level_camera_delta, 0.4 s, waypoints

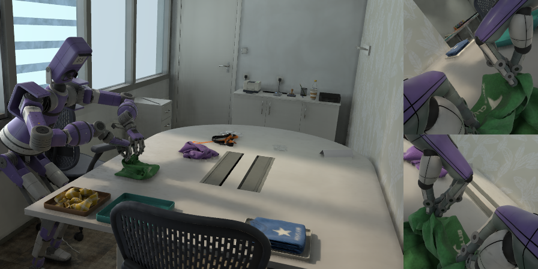R -358 690 2028, 23 97 6, 94 -24 25, 0, tips 15 50 122, 27 49 125, 4 46 125, -13 47 121. L -318 690 2127, 16 97 -18, -63 24 73, 0, tips 14 -37 125, 19 -51 126, 4 -48 125, -12 -47 122. Base. Camera 782, 1 26 97, 100 -6 0

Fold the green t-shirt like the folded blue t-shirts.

R520500494500500499501t503516492i492487494m500493497r500500500 L520500494500500500501t504473489i500518493m501506497r500500500 B480500499
